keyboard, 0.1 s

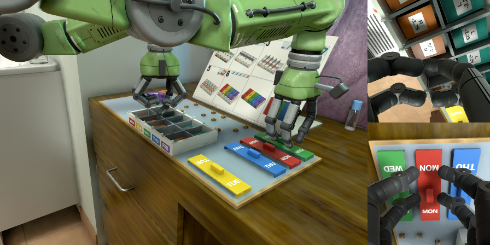R 236 240 512, 0 100 0, -80 0 -60, 20, tips 18 -18 147, 18 18 147, -18 18 146, -18 -18 146. L -52 234 621, 0 100 0, 98 0 22, 0, tips 0 2 146, 18 -12 109, -18 -11 109, -18 11 109. Base. Camera 309, 2 39 92, 100 -4 0

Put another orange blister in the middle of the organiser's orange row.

R> x1 L> a3 f5 w1 index 0 0 -1
